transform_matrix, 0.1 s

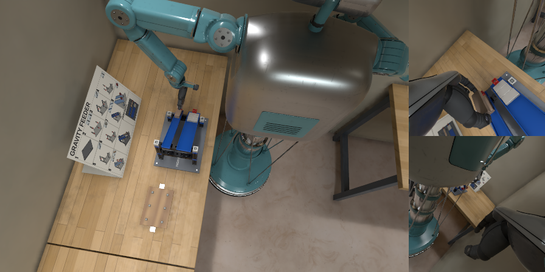R 303 -141 313, 0 0 -100, -14 99 0, 21, tips 15 22 125, 15 73 125, 6 43 74. L 6 378 188, -52 1 -85, -85 5 52, 37, tips 15 -12 124, 15 -83 125, 6 -45 63. Base. Camera -559 245 1282, 36 1 -93, 14 -99 5
right matrix: -0.990 -0.140 0.001 0.303 -0.140 0.990 0.001 -0.141 -0.001 0.001 -1.000 0.313; gripper: 0.021; thumb: 0.015 0.022 0.125; index: 0.015 0.073 0.125; middle: 0.006 0.043 0.074
left matrix: -0.046 -0.852 -0.522 0.006 -0.999 0.046 0.013 0.378 0.013 0.522 -0.853 0.188; gripper: 0.037; thumb: 0.015 -0.012 0.124; index: 0.015 -0.083 0.125; middle: 0.006 -0.045 0.063
base: 0.000 0.000 0.000

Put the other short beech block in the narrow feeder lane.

right matrix: -0.990 -0.140 0.001 0.303 -0.140 0.990 0.001 -0.141 -0.001 0.000 -1.000 0.313; gripper: 0.022; thumb: 0.016 0.022 0.125
left matrix: -0.028 -0.833 -0.553 -0.020 -1.000 0.027 0.009 0.384 0.008 0.553 -0.833 0.192; gripper: 0.021; thumb: 0.016 -0.020 0.124; index: 0.015 -0.075 0.125
